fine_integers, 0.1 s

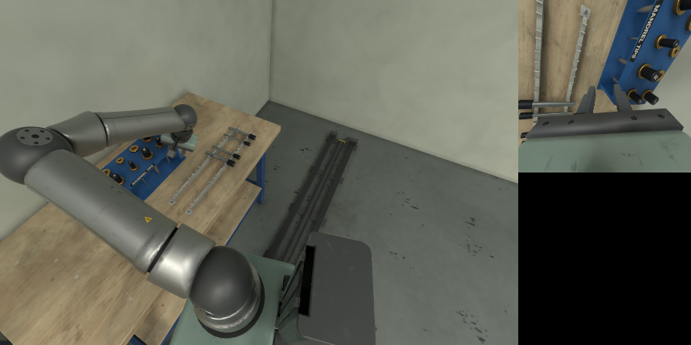R 391 -421 168, 43 -9 -90, 89 19 41, 34. Base. Camera -50 78 827, 14 -58 -80, -97 -24 0
39095,-42123,16767,17600,20849,2970,3388,0,0,0

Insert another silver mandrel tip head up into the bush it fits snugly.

36837,-43524,15572,15694,21248,2273,3388,1,-4,-1
